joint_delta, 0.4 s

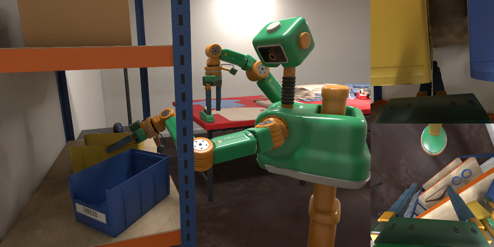R joints 149 -13 -131 42 -16 108 -136, 330 8 198, 0 0 -100, 0 100 0, 80. L joints 75 53 -58 94 -157 81 -116, 557 358 110, 77 47 -43, -54 84 -2, 3. Torso joints 761. Camera -84 924 390, 50 -83 -24, -86 -51 -3

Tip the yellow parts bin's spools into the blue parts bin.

R505504501509501497502500 L530493507494516521477497
